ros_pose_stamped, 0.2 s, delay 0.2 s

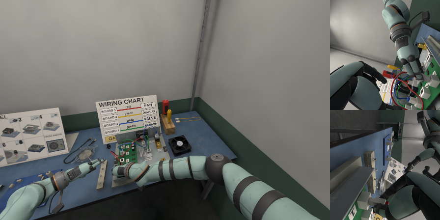R 422 248 72, 67 31 -68, -27 95 16, 1, tips 14 28 104, 14 46 105, 6 38 53. L 391 324 143, 70 -20 -68, -34 75 -57, 33, tips 13 -8 104, 13 -71 105, 5 -37 62. Base. Camera 122 5 643, 82 3 -57, 3 -100 0
right_pose: {position: {x: 0.4220, y: 0.2477, z: 0.0723}, orientation: {x: -0.095, y: 0.911, z: 0.128, w: 0.381}}
right_gripper: {position: 0.0014}
right_thumb: {thumb_x: 0.0135, thumb_y: 0.0283, thumb_z: 0.1041}
right_index: {index_x: 0.0135, index_y: 0.0464, index_z: 0.1053}
right_middle: {middle_x: 0.0057, middle_y: 0.0381, middle_z: 0.0528}
left_pose: {position: {x: 0.3910, y: 0.3242, z: 0.1426}, orientation: {x: -0.280, y: 0.873, z: -0.221, w: 0.332}}
left_gripper: {position: 0.0333}
left_thumb: {thumb_x: 0.0127, thumb_y: -0.0080, thumb_z: 0.1043}
left_index: {index_x: 0.0129, index_y: -0.0711, index_z: 0.1052}
left_middle: {middle_x: 0.0052, middle_y: -0.0366, middle_z: 0.0625}
base: {forward: 0.0000, left: 0.0000, turn_left: 0.000}

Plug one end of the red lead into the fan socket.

right_pose: {position: {x: 0.4210, y: 0.2472, z: 0.0673}, orientation: {x: -0.097, y: 0.910, z: 0.131, w: 0.381}}
right_gripper: {position: 0.0000}
right_thumb: {thumb_x: 0.0182, thumb_y: 0.0528, thumb_z: 0.0929}
right_index: {index_x: 0.0193, index_y: 0.0206, index_z: 0.0910}
right_middle: {middle_x: 0.0057, middle_y: 0.0376, middle_z: 0.0531}
left_pose: {position: {x: 0.3906, y: 0.3240, z: 0.1426}, orientation: {x: -0.280, y: 0.873, z: -0.221, w: 0.332}}
left_gripper: {position: 0.0334}
left_thumb: {thumb_x: 0.0128, thumb_y: -0.0084, thumb_z: 0.1043}
left_index: {index_x: 0.0129, index_y: -0.0713, index_z: 0.1052}
left_middle: {middle_x: 0.0052, middle_y: -0.0368, middle_z: 0.0623}
base: {forward: -0.0002, left: -0.0001, turn_left: 0.000}
